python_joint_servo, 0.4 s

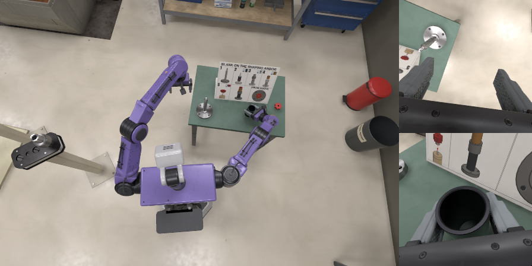R joints 85 43 -4 45 107 -80 69, 588 -521 63, 72 52 -46, 59 -81 0, 63. L joints 140 -12 40 47 21 -115 75, 537 -28 476, 0 0 -100, 0 100 0, 94. Torso joints 780. Base. Camera -17 -59 1448, 30 -5 -95, -7 -100 3
right.servo_j([1.489, 0.744, -0.073, 0.788, 1.873, -1.403, 1.203])
right.gripper.move(0.063)
left.servo_j([2.440, -0.211, 0.700, 0.826, 0.367, -2.008, 1.317])
left.gripper.move(0.094)
torso.move(0.780)
base.move(0.000, 0.000, 0.000)

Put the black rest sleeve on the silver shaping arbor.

right.servo_j([1.740, 0.715, -0.218, 0.996, 1.838, -1.409, 1.180])
right.gripper.move(0.053)
left.servo_j([2.450, -0.202, 0.701, 0.841, 0.365, -2.001, 1.314])
torso.move(0.779)
